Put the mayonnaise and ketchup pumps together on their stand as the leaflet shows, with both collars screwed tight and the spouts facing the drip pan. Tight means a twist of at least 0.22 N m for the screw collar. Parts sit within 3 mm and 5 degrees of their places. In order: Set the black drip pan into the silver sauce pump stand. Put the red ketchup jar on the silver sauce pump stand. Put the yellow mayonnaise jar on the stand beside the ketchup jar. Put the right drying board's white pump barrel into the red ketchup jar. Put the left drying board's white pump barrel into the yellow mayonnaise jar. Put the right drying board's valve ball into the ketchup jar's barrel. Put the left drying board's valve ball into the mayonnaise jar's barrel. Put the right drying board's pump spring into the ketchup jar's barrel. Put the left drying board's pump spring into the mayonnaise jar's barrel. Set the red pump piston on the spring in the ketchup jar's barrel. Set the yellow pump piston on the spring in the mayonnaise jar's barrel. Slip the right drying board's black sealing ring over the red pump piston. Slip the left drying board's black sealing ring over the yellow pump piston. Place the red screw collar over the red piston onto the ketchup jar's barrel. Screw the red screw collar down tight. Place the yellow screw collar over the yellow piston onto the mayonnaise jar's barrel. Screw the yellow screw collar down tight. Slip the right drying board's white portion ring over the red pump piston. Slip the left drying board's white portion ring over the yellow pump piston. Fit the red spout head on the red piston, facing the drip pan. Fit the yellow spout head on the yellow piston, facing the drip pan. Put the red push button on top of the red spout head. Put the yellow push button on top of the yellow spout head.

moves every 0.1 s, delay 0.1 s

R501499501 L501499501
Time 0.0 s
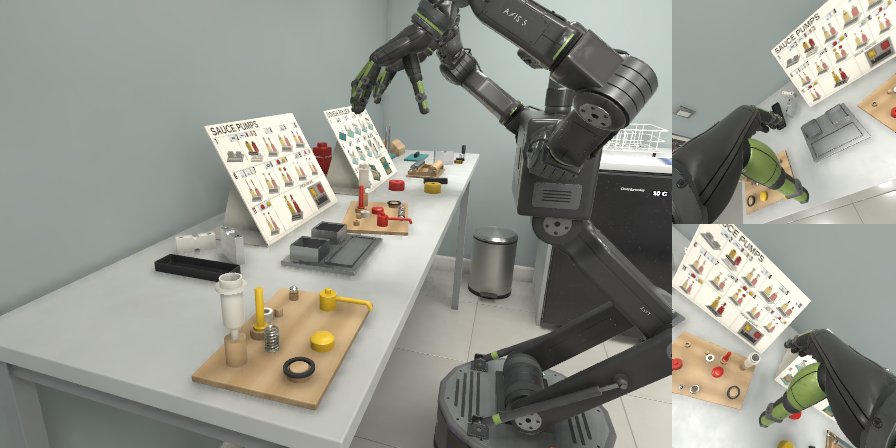C518 R543515571500600500404500530096t515488623i521606624m504606625r487607622l472604602e596494630 L526514464500600500596500471096t515512623i521394624m504394625r487393622l472396602e607506432

R501497501 L501497501
R501492501e500493499 L501492501e500494500
R501486501e499486499 L501485501e500487499
R501480501e499480499 L501479501e500481499
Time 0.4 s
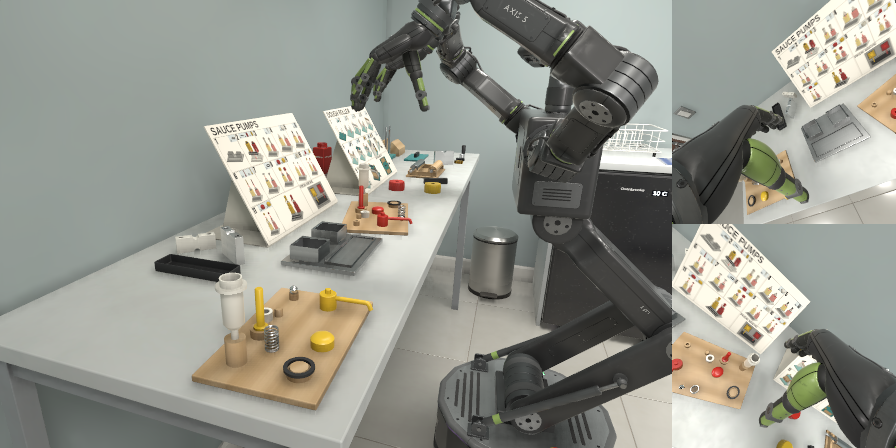C518 R543512571500600500404500529096t515488623i521606624m504606625r487607622l472604602e596491630 L526511464500600500596500471096t515512623i521394624m504394625r487393622l472396602e607503432

R501476501e500477498 L501475501e500478500
R501472501e501475497 L501472501e500475502
R501473501e501476497 L501473501e500476502
R501478501e500479499 L501478501e500480500
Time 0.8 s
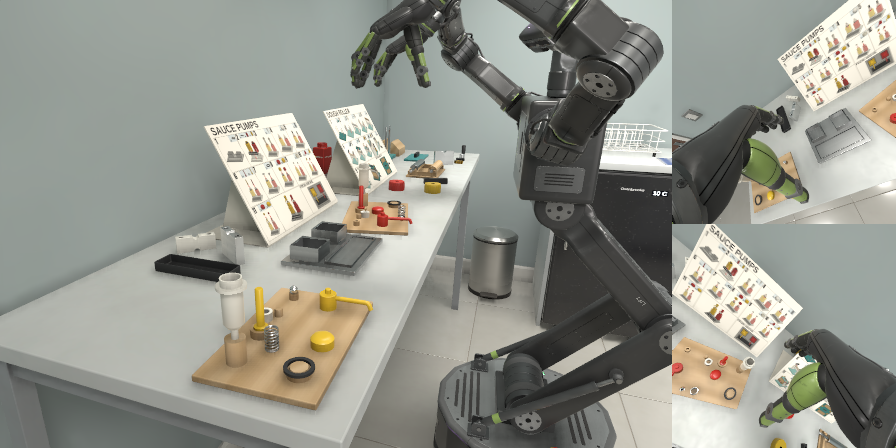C518 R543501571500600500404500529096t515488623i521606624m504606625r487607622l472604602e597481629 L526500464500600500596500471096t515512623i521394624m504394625r487393622l472396602e607492433

R501480501e499480499 L501479501e500481499
R501479501e499480499 L501478501e500481499
R501478501e499479499 L501478501e500480499
R502478501e500478499 L501478501e500480499
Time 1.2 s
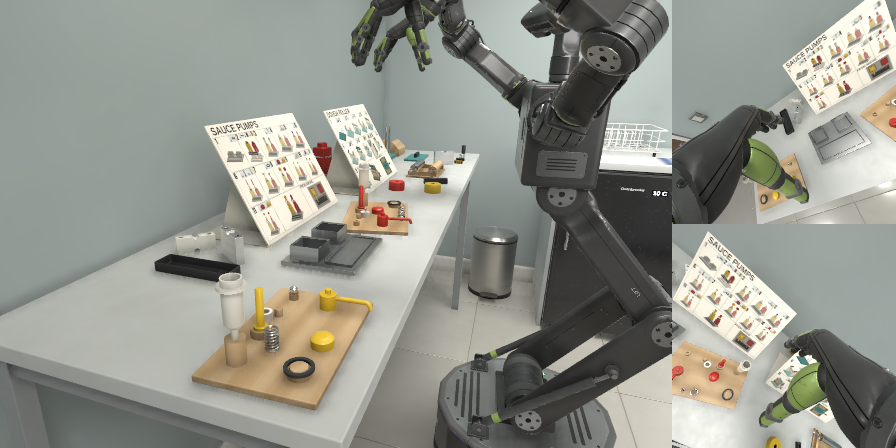C518 R543494571500600500404500529096t515488623i521606624m504606625r487607622l472604602e597474629 L525492464500600500596500471096t515512623i521394624m504394625r487393622l472396602e607486433

R502477501e500478499 L502476501e500479500
R502478501e500479499 L502477501e500480500
R501480501e499480499 L502479501e500482499
R501480501e499480499 L501479501e500481499
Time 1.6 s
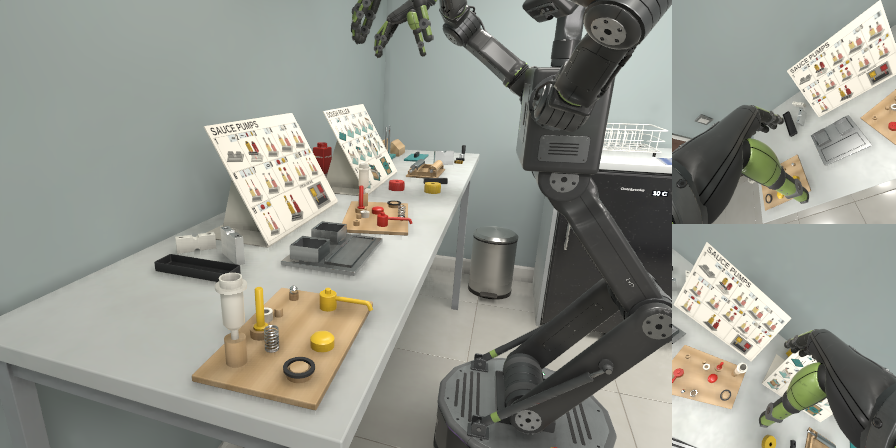C518 R543483571500600500404500529096t515488623i521606624m504606625r487607622l472604602e597463629 L526482464500600500596500471096t515512623i521394624m504394625r487393622l472396602e607474433

R501481501e499480500 L501481501e500482498
R502486501e498483501 L502486501e500487497
R502493501 L502493501
hold
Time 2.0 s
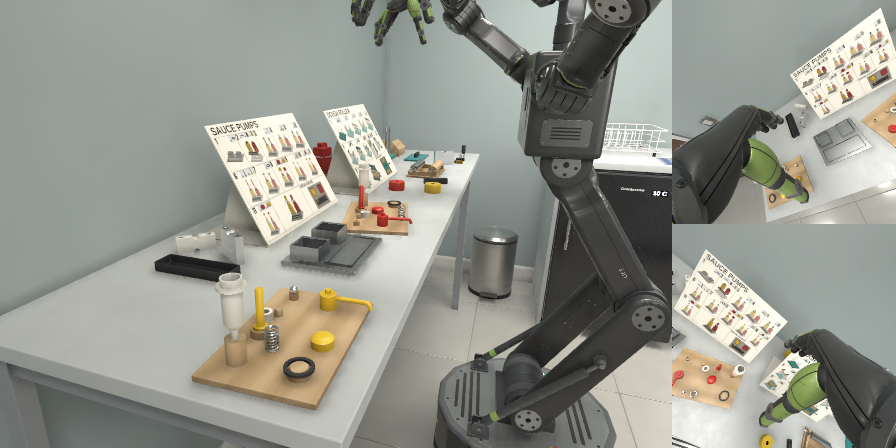C518 R543478571500600500404500530096t515488623i521606624m504606625r487607622l472604602e596456630 L525476464500600500596500471096t515512623i521394624m504394625r487393622l472396602e607468432

hold
hold
hold
hold
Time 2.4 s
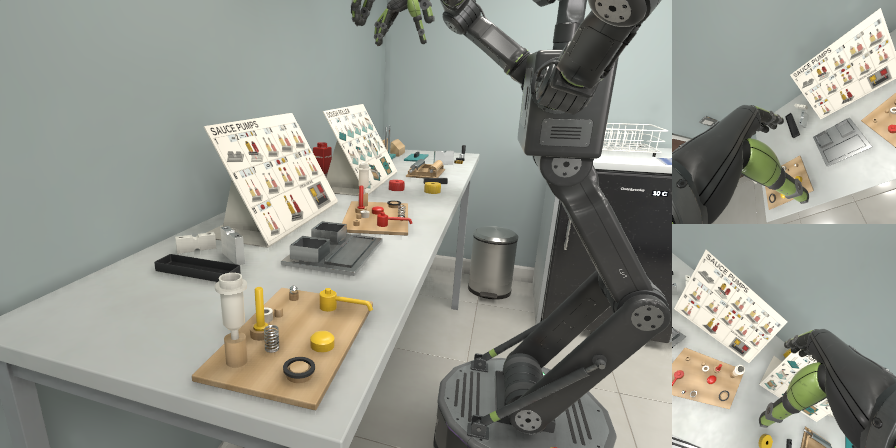C518 R543478571500600500404500529096t515488623i521606624m504606625r487607622l472604602e596456630 L525476464500600500596500471096t515512623i521394624m504394625r487393622l472396602e607469432

R502499501
R502500499498500499500
R503502497496500498500
R504504496493500497500e500500502
R505505494490501496500e502500504
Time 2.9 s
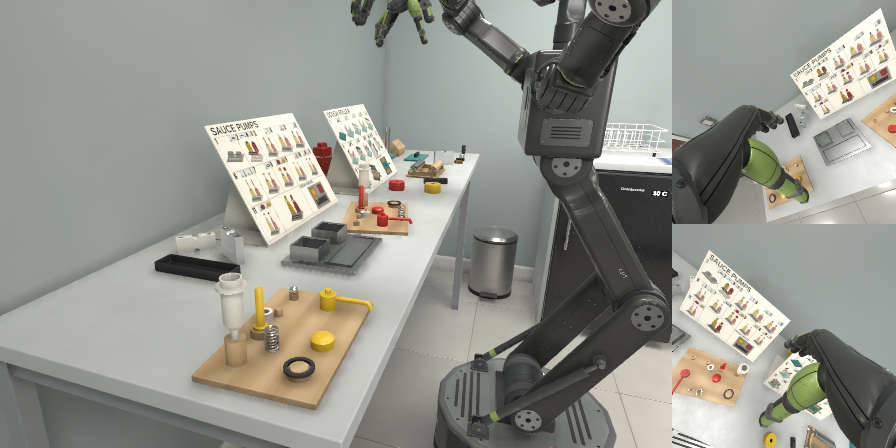C518 R543479569503600494404504529096t515488623i521606624m504606625r487607622l472604602e596457631 L525476464500600500596500471096t515512623i521394624m504394625r487393622l472396602e607469432

R506505492488502495500e501501505
R507506489486502493500e499503505
R508506487483502491500e499504506
R510505485480503489500e500505508
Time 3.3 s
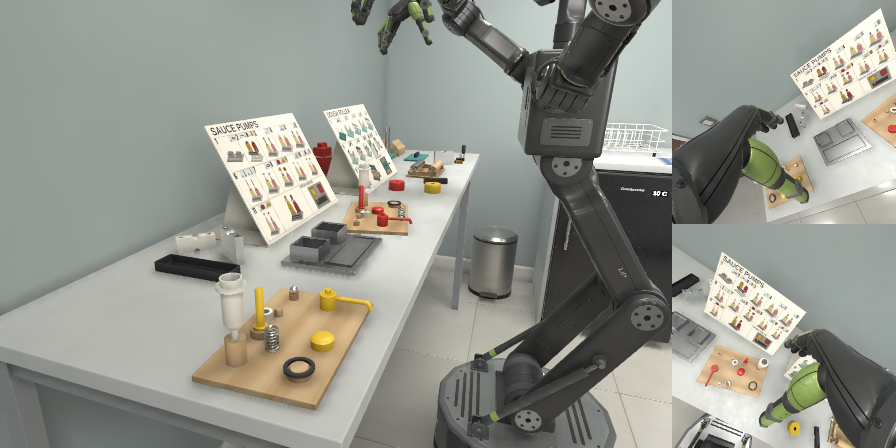C518 R546482564512596474407520530096t515488623i521606624m504606625r487607622l472604602e596458634 L525476464500600500596500471096t515512623i521394624m504394625r487393622l472396602e607469432

R511502484478505488500e501505509
R513499483476506486500e501506510
R513496482474508484500e501507511
R513491481472510481500e501507512
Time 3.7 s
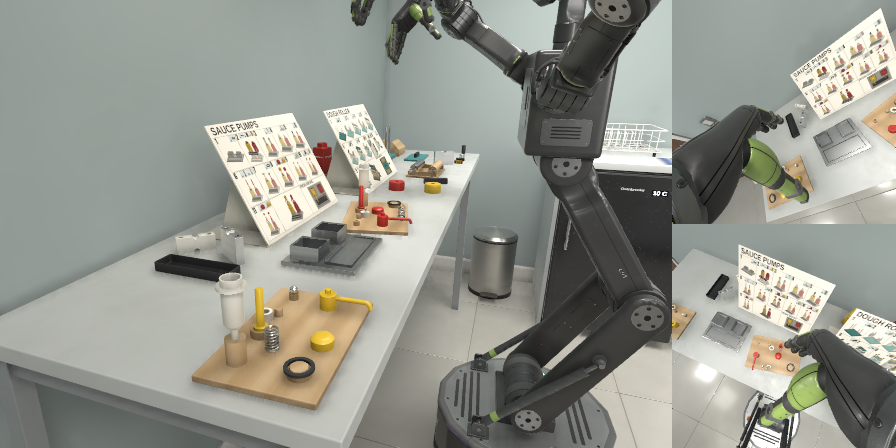C518 R551482555526576441416549526096t515488623i521606624m504606625r487607622l472604602e597460639 L525476464500600500596500471096t515512623i521394624m504394625r487393622l472396602e607469432

R512486483471511478500e501508513
R510480485469513476500e502509514
R507474487468514473500e503510514
R503469491467516470500e503510514
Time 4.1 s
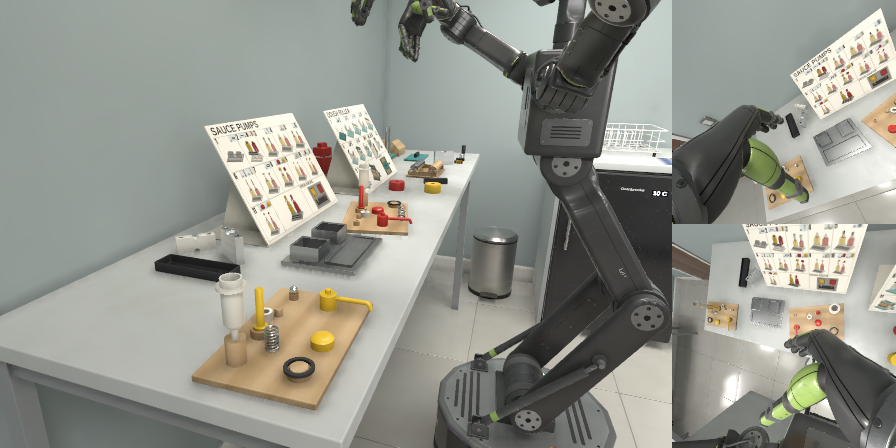C518 R555472546531531410444582509096t515488623i521606624m504606625r487607622l472604602e598464645 L525476464500600500596500471096t515512623i521394624m504394625r487393622l472396602e607469432

R497464497467517467500e503510515
R493460502466517465500e504510515
R489458506466516464500e505509514
R487457508466516465500e506507513
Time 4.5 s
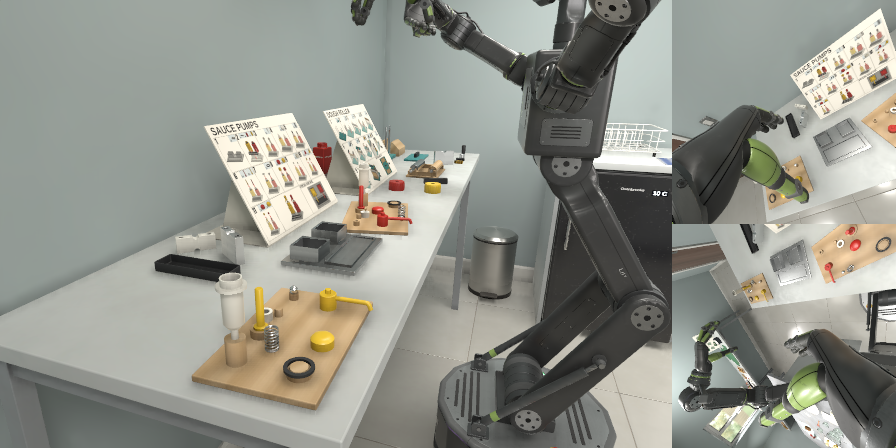C518 R551454545507472404489595471096t515488623i521606624m504606625r487607622l472604602e601468651 L525476464500600500596500471096t515512623i521394624m504394625r487393622l472396602e607469432

R488457508467515467500e508503511
R490461507469515469500e509499509
R491469507473515471500e510496508
R490478509476516473500e511494507
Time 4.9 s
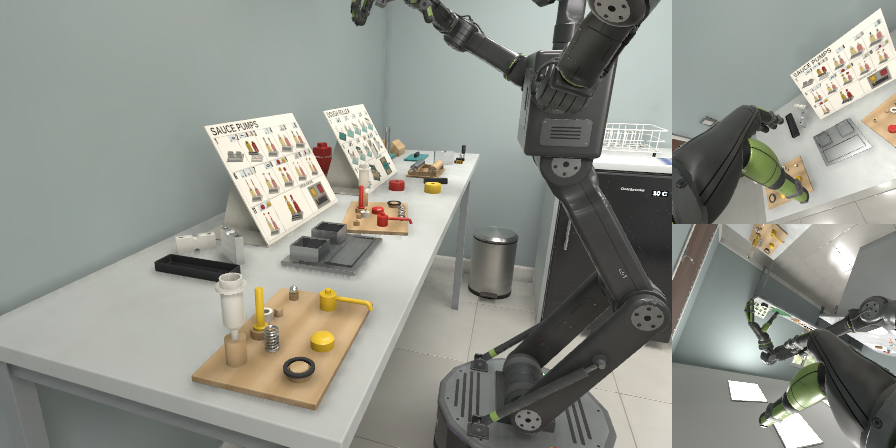C518 R544438549471441425516574435096t515488623i521606624m504606625r487607622l472604602e604468655 L525476464500600500596500471096t515512623i521394624m504394625r487393622l472396602e607469432

R484487517478518471500e512495507
R477495529478520468500e512497509
R470500544476523464500
R466507559474524462500
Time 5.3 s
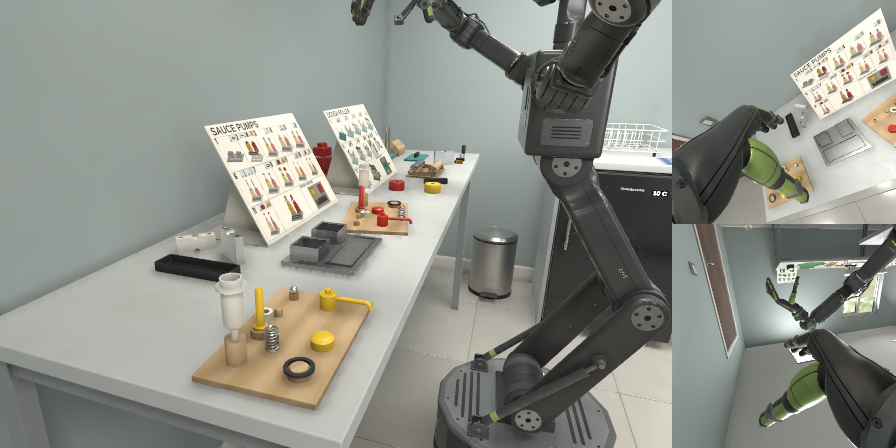C518 R534433559427445460520538410096t515488623i521606624m504606625r487607622l472604602e609466658 L525476464500600500596500471096t515512623i521394624m504394625r487393622l472396602e607469432

R468513571471525461500
R474520577469525460500
R483526576468525461500
R493533572468524462500
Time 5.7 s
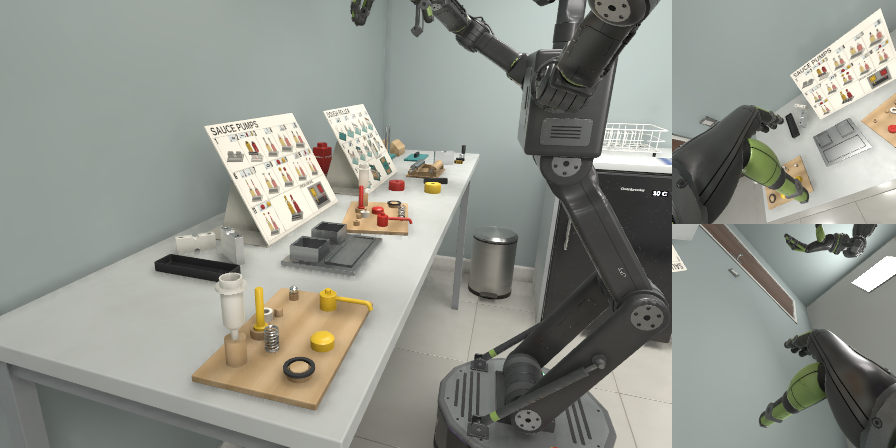C518 R519445596401499514487485402096t515488623i521606624m504606625r487607622l472604602e618468667 L525476464500600500596500471096t515512623i521394624m504394625r487393622l472396602e606469432

R504539564470523463500
R513541556472521465500
R521540547473520467500
R526538539475518468500
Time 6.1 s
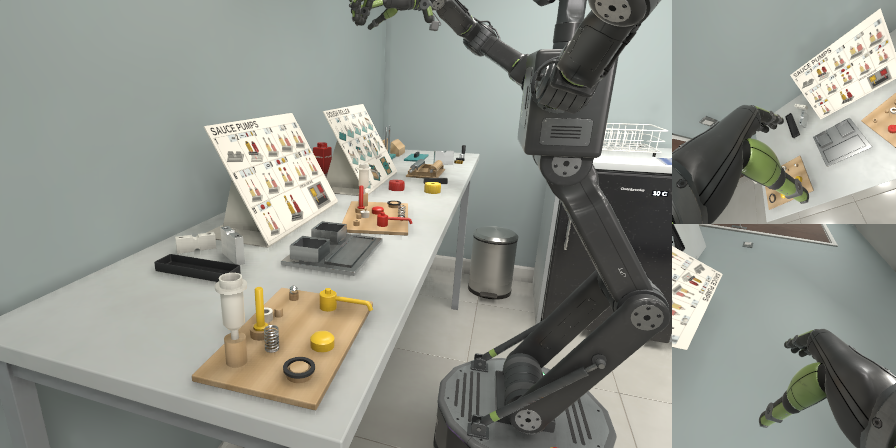C518 R523465621424557530444465425096t515488623i521606624m504606625r487607622l472604602e626472672 L525476464500600500596500471096t515512623i521394624m504394625r487393622l472396602e606469432

R531535532478516470500
R533531525480515473500
R534527520482514475500
R534523516485511477500
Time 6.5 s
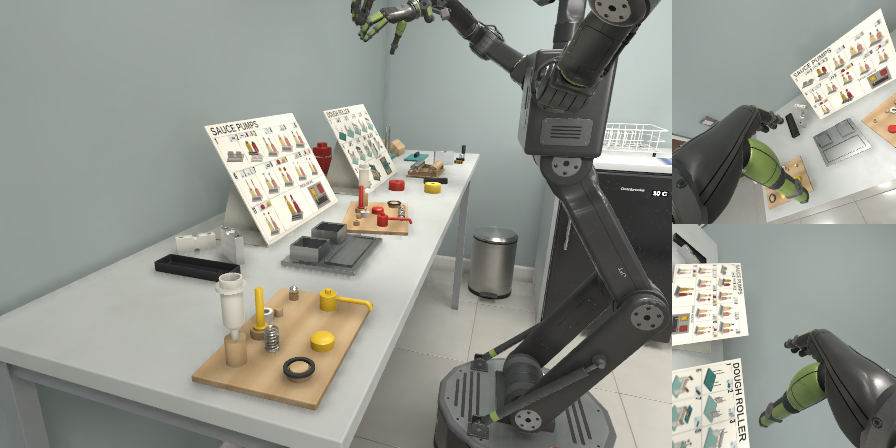C518 R536479631456587521420472448096t515488623i521606624m504606625r487607622l472604602e631474675 L525476464500600500596500471096t515512623i521394624m504394625r487393622l472396602e606469432

R532519512487509479500
R530514509489508482500
R527511507491507484500
R523508505493505487500
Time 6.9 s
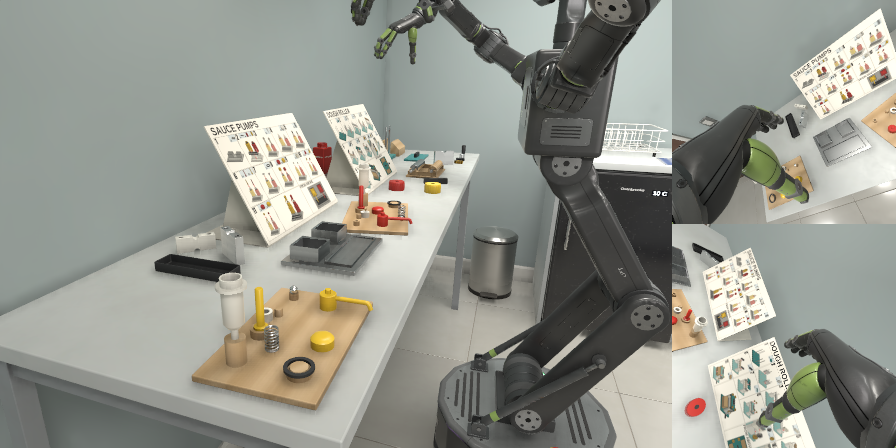C518 R552488635488599506407491464096t515488623i521606624m504606625r487607622l472604602e636477678 L525476464500600500596500471096t515512623i521394624m504394625r487393622l472396602e606469432

R518506503494504490500
R514504502496503493500
R509502501498502495500
R505500501
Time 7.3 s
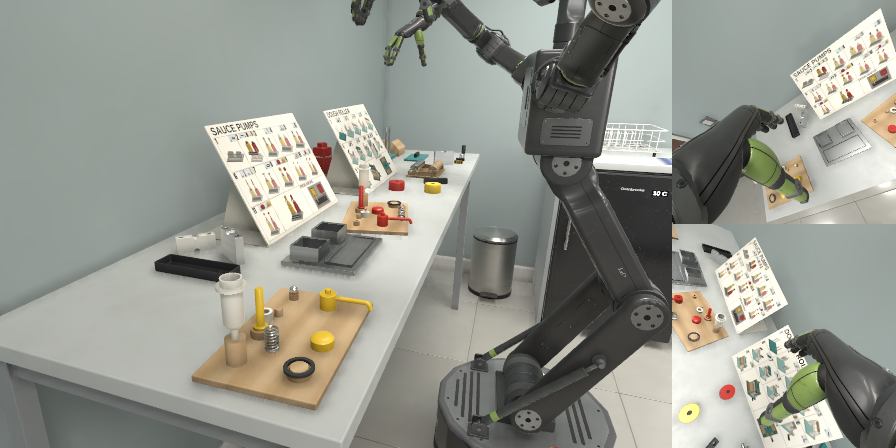C518 R558490636499600500405500469096t515488623i521606624m504606625r487607622l472604602e638477679 L525476464500600500596500471096t515512623i521394624m504394625r487393622l472396602e606469432

hold
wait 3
R503499501
R503498501
hold
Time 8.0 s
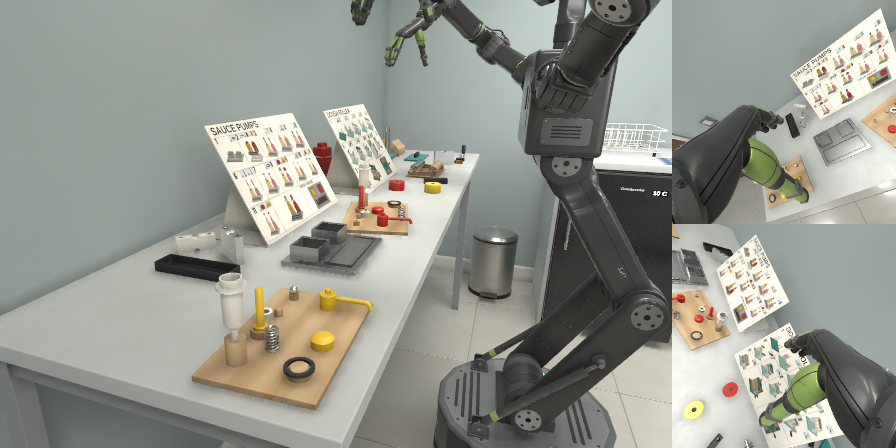C518 R558490636500600500405500469096t515488623i521606624m504606625r487607622l472604602e638477679 L525476464500600500596500471096t515512623i521394624m504394625r487393622l472396602e606469432

hold
hold
B500502500
B502507500
B504514500
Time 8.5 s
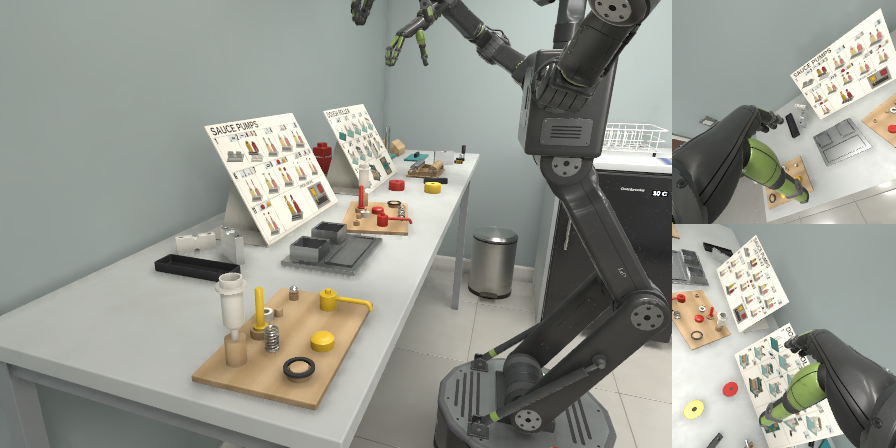C518 R559490636500600500405500469096t515488623i521606624m504606625r487607622l472604602e638477678 L525476464500600500596500471096t515512623i521394624m504394625r487393622l472396602e606469431

B506521500
R498499496500500500500 B507529500
B509535500
B510541500
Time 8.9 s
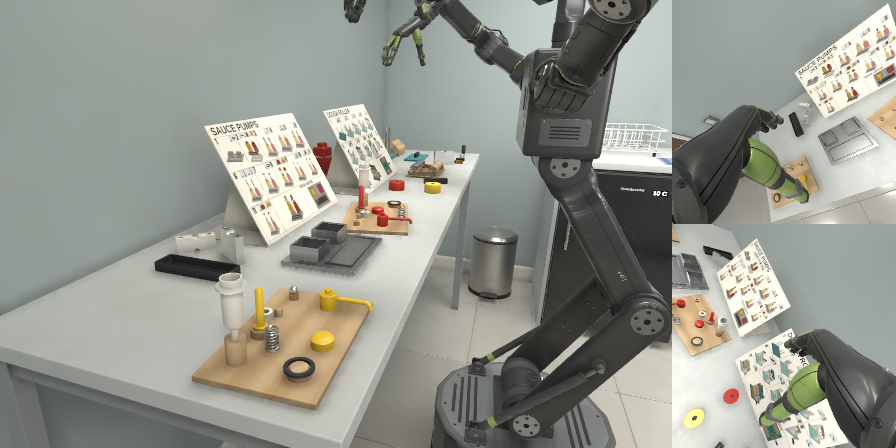C518 R553490627500600500405500469096t515488623i521606624m504606625r487607622l472604602e631477667 L520476456500600500596500471096t515512623i521394624m504394625r487393622l472396602e600469421

B512546501
B513550501
B514554500
B514558500
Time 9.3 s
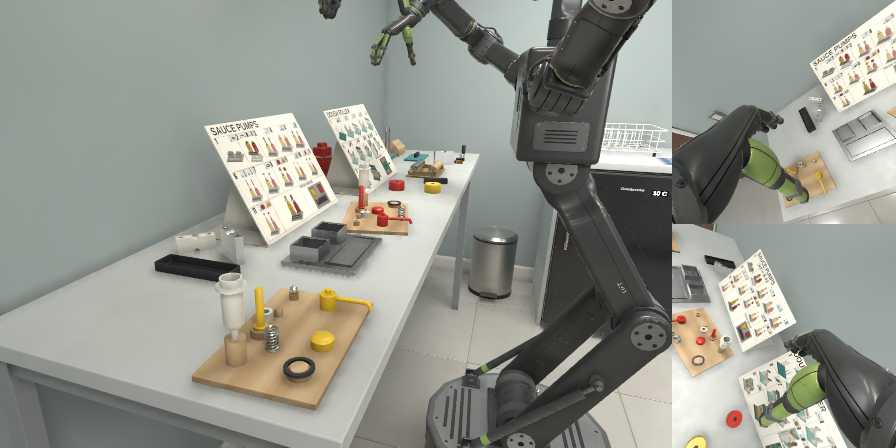C518 R542490609500600500405500469096t515488623i521606624m504606625r487607622l472604602e620477649 L509476437500600500596500471096t515512623i521394624m504394625r487393622l472396602e588469402

B515560500
B516562500
B516563500
B516563501
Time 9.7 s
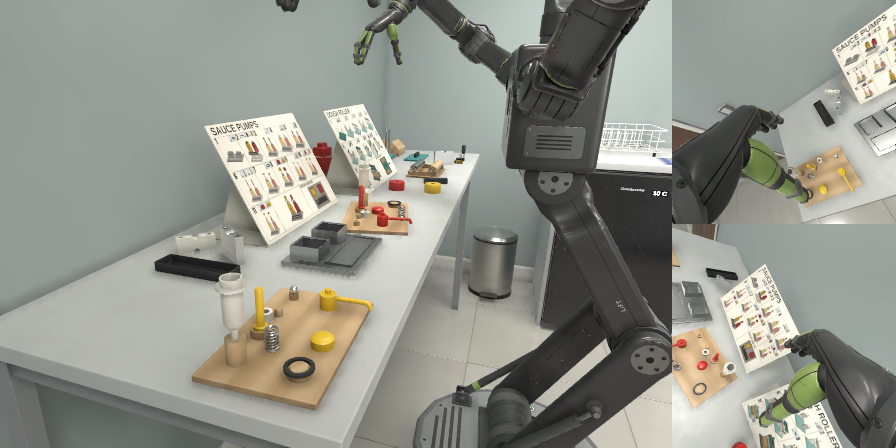C518 R528490585500600500405500469096t515488623i521606624m504606625r487607622l472604602e605477625 L495476414500600500596500471096t515512623i521394624m504394625r487393622l472396602e574469379

B516562501
B515560500
B514557500
B514555500
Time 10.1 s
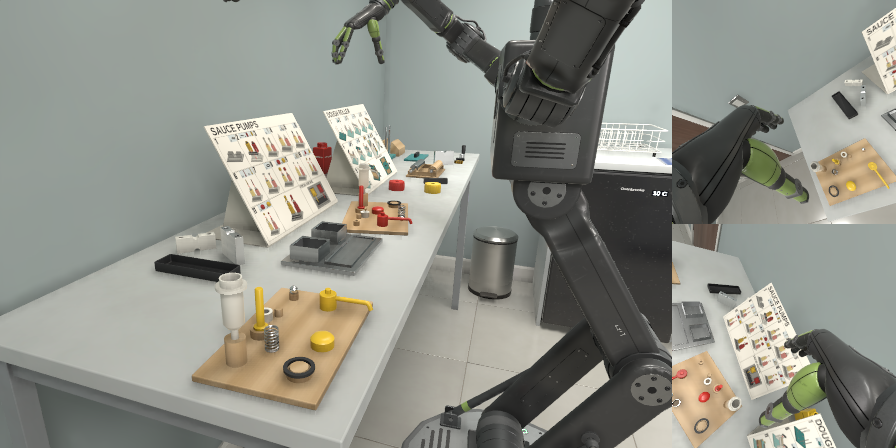C518 R515490564500600500405500469096t515488623i521606624m504606625r487607622l472604602e595477608 L482476393500600500596500471096t515512623i521394624m504394625r487393622l472396602e563469361

B513551500
B512546500
B510541500
B509535500
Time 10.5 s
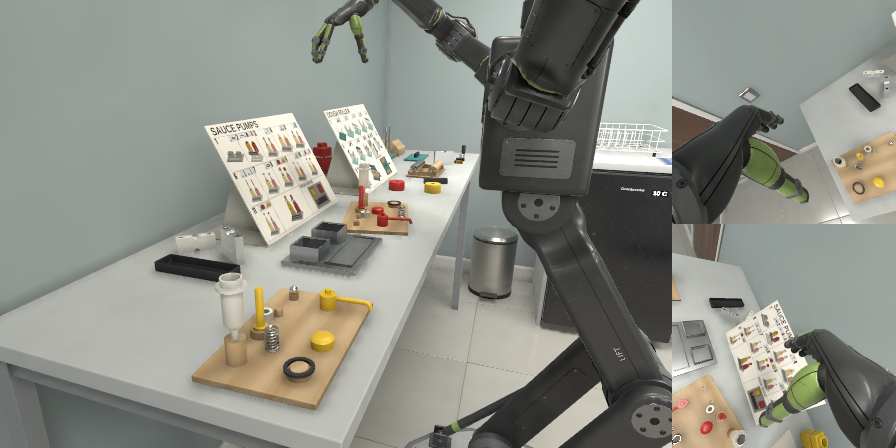C518 R502490543500600500405500469096t515488623i521606624m504606625r487607622l472604602e581478585 L469476371500600500596500471096t515512623i521394624m504394625r487393622l472396602e549469338

B507528500
B506521500
B504515500
B502507500
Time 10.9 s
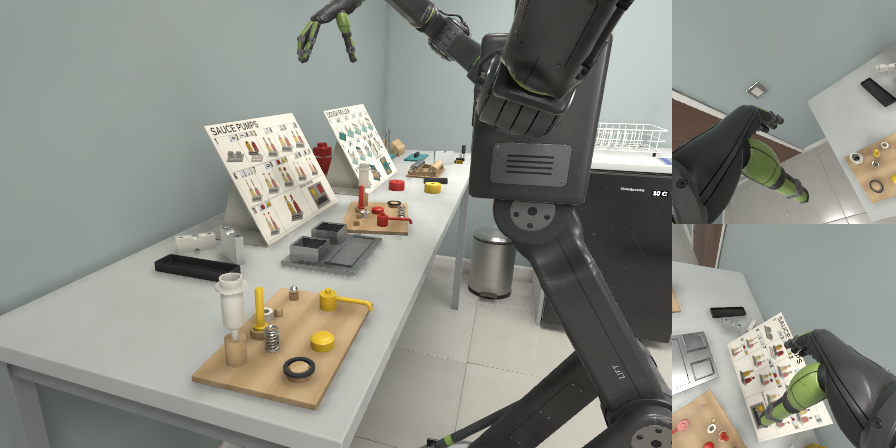C518 R496490533500600500405500469096t515488623i521606624m504606625r487607622l472604602e576478576 L463476361500600500596500471096t515512623i521394624m504394625r487393622l472396602e544468329

hold
hold
hold
hold
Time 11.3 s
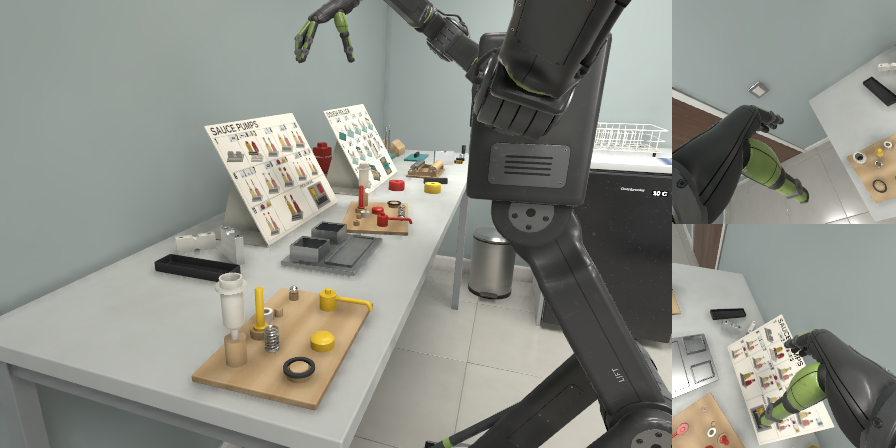C518 R496490533500600500405500469096t515488623i521606624m504606625r487607622l472604602e575478576 L463476361500600500596500471096t515512623i521394624m504394625r487393622l472396602e544469329

hold
hold
hold
hold
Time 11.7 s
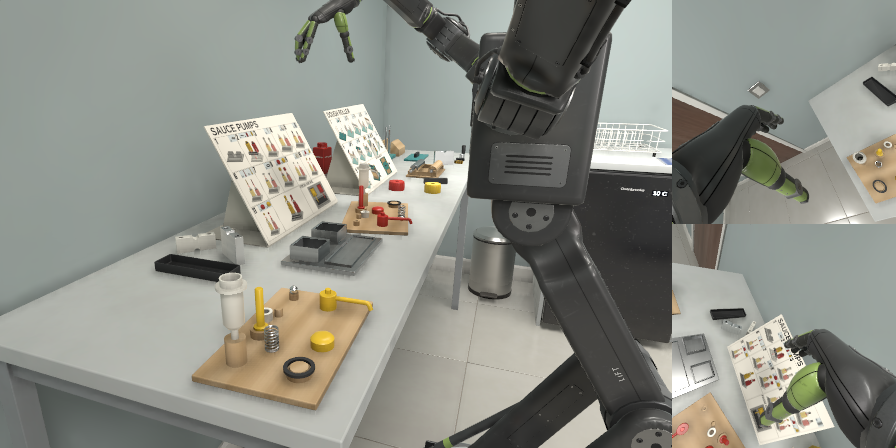C518 R495490532500600500405500469096t515488623i521606624m504606625r487607622l472604602e575477576 L463476361500600500596500471096t515512623i521394624m504394625r487393622l472396602e544469329

hold
L502499501
L500502499501501500500
L499506498504502500500
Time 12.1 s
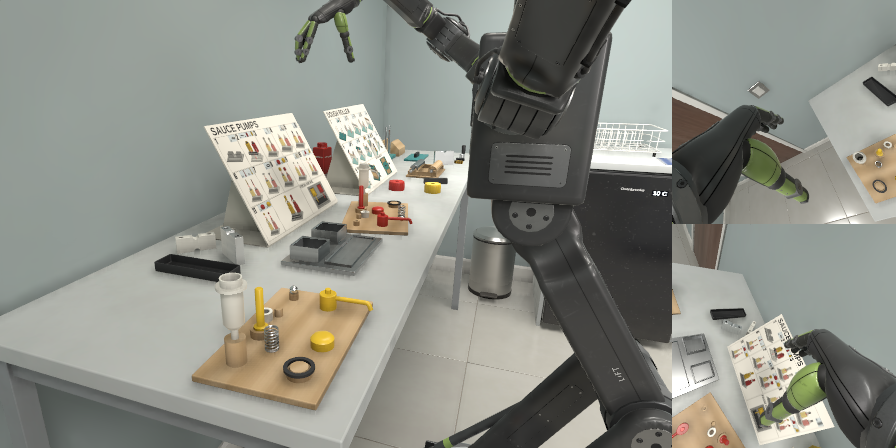C518 R495490533500600500405500469096t515488623i521606624m504606625r487607622l472604602e575477576 L463476361500600500596500471096t515512623i521394624m504394625r487393622l472396602e544469329

L497511496506503500500e500512494
L495516494508504500500e500516493
L494520492509505500500e498522491
L492526490510505500500e495528491
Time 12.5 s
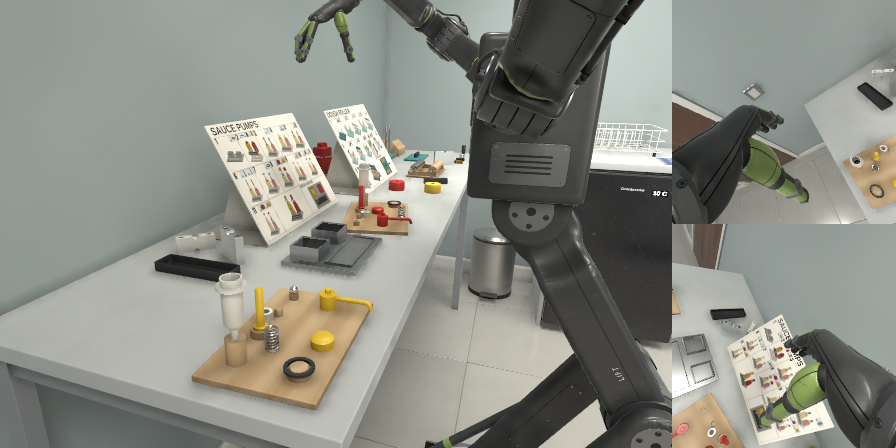C518 R495490533500600500405500469096t515488623i521606624m504606625r487607622l472604602e575477576 L461482359501599510594503466096t515512623i521394624m504394625r487393622l472396602e543476326

L490531491511506499500e492532491
L488537495511508499500e489536493
L485541502512510500500e485538495
L482545511513512500500e481540499
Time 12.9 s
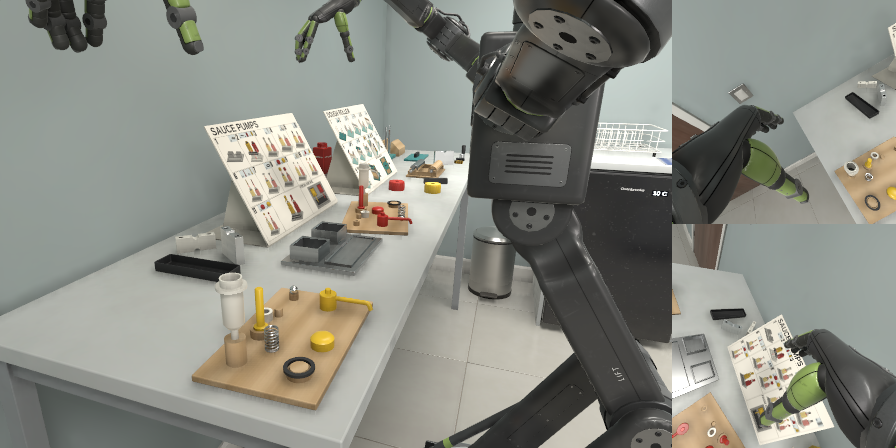C518 R495490532500600500405500469096t515488623i521606624m504606625r487607622l472604602e575477576 L455497357503596526590508457096t515512623i521394624m504394625r487393622l472396602e538492322

L480545521512514500500e476539503
L479547532512515501500e471540508
L478543544512517502500e465541514
L478540556510519503500e463533519
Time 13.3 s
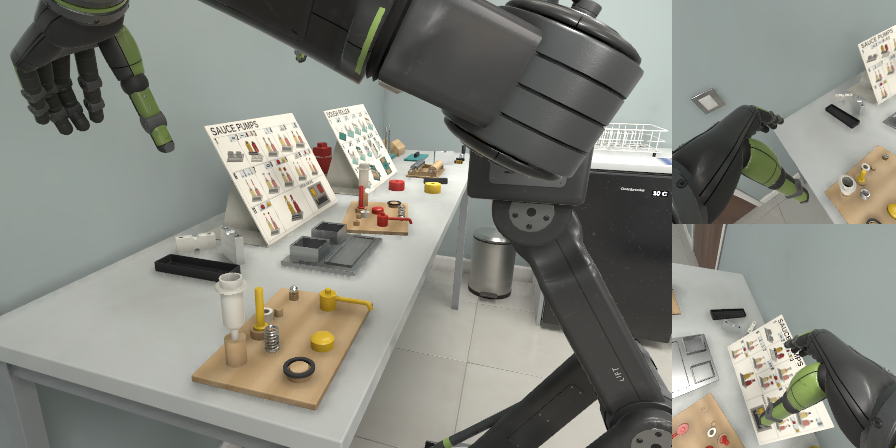C518 R495490532500600500405500469096t515488623i521606624m504606625r487607622l472604602e575477576 L446517368510590543579519442096t515512623i521394624m504394625r487393622l472396602e526509326

L479534566508520505500e460525524
L483531569505521505500e459519530
L488529570502523505500e457514535
L492525569499524507500e458507538
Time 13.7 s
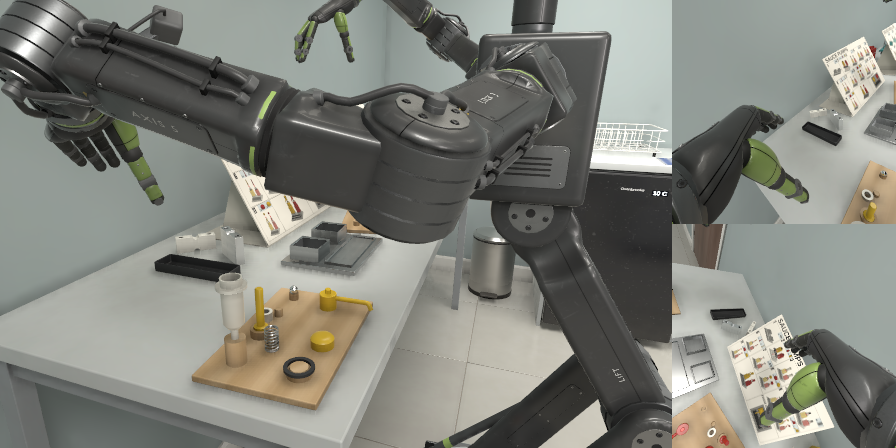C518 R495490532500600500405500469096t515488623i521606624m504606625r487607622l472604602e575477576 L438532396520586547556530422096t515512623i521394624m504394625r487393622l472396602e508518339

L496520569496524508500e461501540
L500513567494523509500e463493542
L502509562493523510500e468487543
L503505556493522512500e472483542
